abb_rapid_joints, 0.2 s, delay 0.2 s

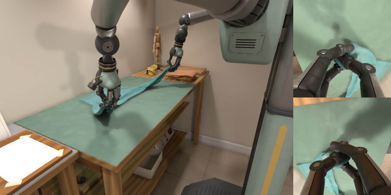R joints 113 70 -123 119 -65 -3 -43, 480 -341 943, 19 11 -97, -98 2 -19, 0, tips 0 2 140, 23 -14 139, 0 14 151, -23 -13 140. L joints 111 70 -122 119 -63 -4 -42, 479 336 934, 20 -11 -97, 98 2 20, 0, tips 0 -1 139, 23 14 139, 0 -15 150, -23 11 140. Torso joints 755. Base. Camera 34 819 1207, 46 -81 -36, -87 -49 -1
T_ROB_R: MoveAbsJ [113.0,70.3,-122.6,119.1,-64.5,-2.6,-42.8], vmax, fine, tool0;
T_ROB_R: g_MoveTo 0.0;
T_ROB_R: Set_thumb [0.0,1.8,139.6];
T_ROB_R: Set_index [23.0,-14.0,139.4];
T_ROB_R: Set_middle [0.0,14.1,151.3];
T_ROB_R: Set_ring [-23.0,-13.3,139.9];
T_ROB_L: MoveAbsJ [111.4,69.7,-122.5,119.4,-63.3,-4.1,-42.2], vmax, fine, tool0;
T_ROB_L: g_MoveTo 0.0;
T_ROB_L: Set_thumb [0.0,-0.9,138.7];
T_ROB_L: Set_index [23.0,14.1,138.9];
T_ROB_L: Set_middle [0.0,-15.4,150.1];
T_ROB_L: Set_ring [-23.0,10.7,140.0];
Set_torso [755.4];
Set_base [0.0,0.0,0.0];

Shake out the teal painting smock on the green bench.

T_ROB_R: MoveAbsJ [109.5,68.0,-123.8,116.8,-64.4,-4.5,-43.8], vmax, fine, tool0;
T_ROB_R: Set_thumb [0.0,19.0,128.8];
T_ROB_R: Set_middle [0.0,-16.5,137.0];
T_ROB_R: Set_ring [-23.0,-14.4,138.4];
T_ROB_L: MoveAbsJ [108.0,67.4,-123.6,116.7,-63.4,-5.0,-43.3], vmax, fine, tool0;
T_ROB_L: Set_thumb [0.0,-14.4,129.8];
T_ROB_L: Set_index [23.0,14.5,138.8];
T_ROB_L: Set_middle [0.0,12.4,137.9];
T_ROB_L: Set_ring [-23.0,11.8,139.6];
Set_base [0.1,0.1,0.0];
